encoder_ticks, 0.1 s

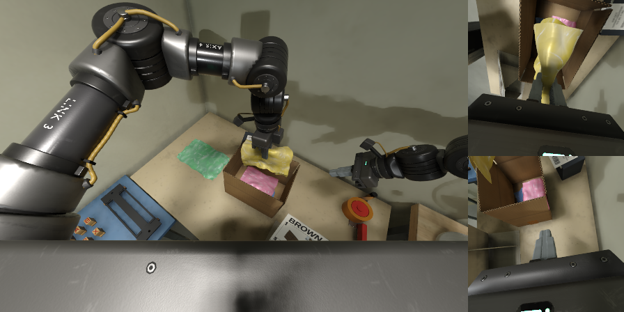R joints 76 87 -94 129 -43 2 67, 388 -363 278, 29 50 -82, 87 -50 0, 0. L joints 102 -10 -98 90 -71 15 71, 428 -110 348, -9 -15 -99, 86 -51 0, 14. Torso joints 900. Base. Head 0 56. Camera 121 1 784, 56 0 -83, 0 -100 0
2918,3036,977,3511,1553,2065,2816,0,3212,1939,935,3069,1244,2224,2859,14,900,0,0,2048,2049,2685

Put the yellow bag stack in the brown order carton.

2919,3036,977,3511,1552,2065,2817,0,3199,1939,927,3068,1250,2211,2858,7,900,0,0,2048,2050,2686
